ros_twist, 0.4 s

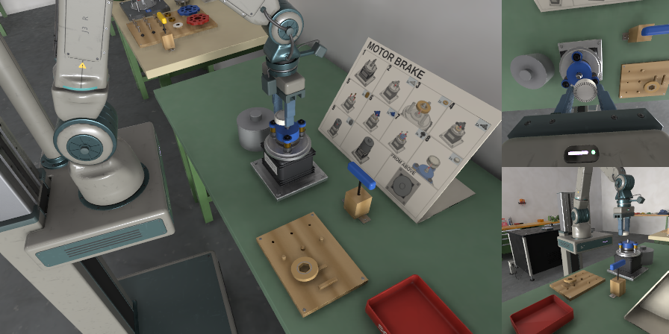R 484 -8 216, 0 0 -100, 16 -99 0, 43. Base. Camera 247 -672 737, 15 70 -70, 95 -29 -8

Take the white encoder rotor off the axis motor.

twist: {linear: {x: -0.132, y: -0.130, z: -0.084}, angular: {x: 0.00, y: 0.00, z: 0.00}}
gripper: {position: 0.033}
cmd_vel: {linear: {x: 0.000, y: 0.000}, angular: {z: 0.000}}
